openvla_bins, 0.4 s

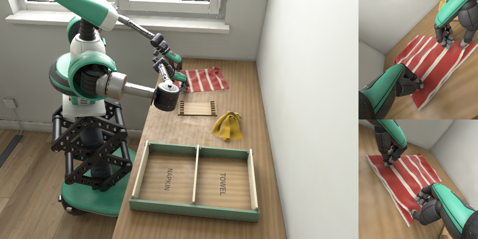R -5 -171 1654, 2 74 67, 87 -35 36, 23, tips 15 29 124, 21 68 125, 4 66 125, -13 65 122, -28 67 109. L -23 -282 1782, 2 76 65, -98 -11 16, 0, tips 13 -50 123, 22 -47 125, 4 -49 125, -13 -47 122, -28 -49 110. Base. Camera 975, 0 -75 -66

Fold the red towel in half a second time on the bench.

125 129 127 129 130 129 140 128 120 127 128 130 128 128 132 128 128 133 128 128 133 128 128 128 128 128 128 128 0 128 128 128 128 128 128 128 128 128 128 128 128 128 128 128 128 128 128
